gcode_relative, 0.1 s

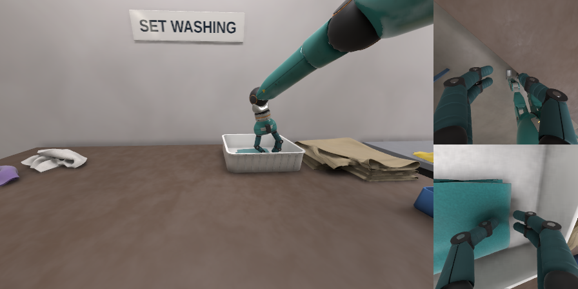R 451 -614 39, -19 -22 -96, -61 -74 29, 24, tips 0 -21 145, 12 20 146, -12 21 146. L 535 327 237, 0 -14 -99, 1 -99 14, 44, tips 0 31 146, 12 -30 147, -12 -31 147. Base. Head -42 20. Camera 177 -62 281, 70 -63 -34, -67 -74 0

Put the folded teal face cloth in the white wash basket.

T1 G91 G1 X-1.8 Y-2.7 Z-0.3 A-0.9 B0.8 C0.0 S24.3
T2 G91 G1 X0.0 Y0.0 Z0.0 A0.0 B0.0 C0.0 S44.1
